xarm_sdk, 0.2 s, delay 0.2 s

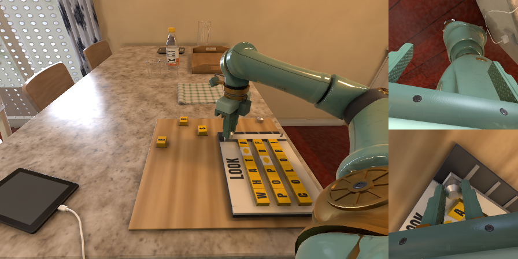R 408 -468 60, 0 0 -100, 8 -100 0, 24. L 321 189 315, 0 0 -100, 0 -100 0, 110. Base. Head -45 36. Camera 154 -62 406, 57 -57 -59, -71 -71 0
right.set_servo_cartesian([407.9, -467.8, 59.7, -179.7, -0.3, 4.5])
right.set_gripper_position(184)
left.set_servo_cartesian([320.5, 188.6, 314.7, -179.9, 0.1, 0.0])
left.set_gripper_position(850)
base.move(0.0, 0.0, 0.0)
head.move(-45.0, 36.0)

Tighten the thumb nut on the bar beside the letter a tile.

right.set_servo_cartesian([406.9, -466.6, 59.1, -179.6, 0.3, -45.2])
right.set_gripper_position(151)
left.set_servo_cartesian([320.2, 188.8, 314.8, -179.9, 0.1, 0.0])
base.move(-0.1, 0.0, 0.0)
